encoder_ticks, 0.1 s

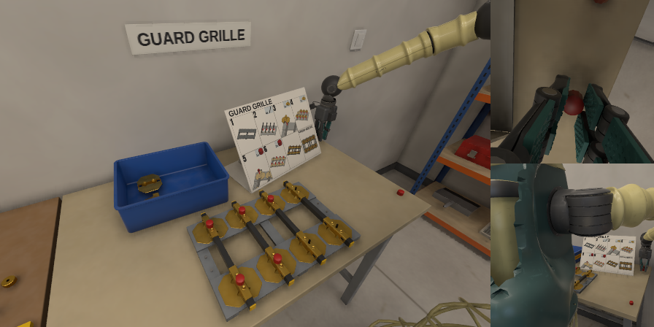R joints 96 47 52 83 99 57 -141, 810 -394 46, 1 0 -100, -11 -99 0, 18. Torso joints 750. Base. Camera 275 468 555, 64 -50 -58, -60 -80 1
3138,2583,2640,2998,3174,2693,442,18,750,0,0,2048

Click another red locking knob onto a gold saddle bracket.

3170,2611,2630,3053,3161,2706,467,0,750,0,0,2048
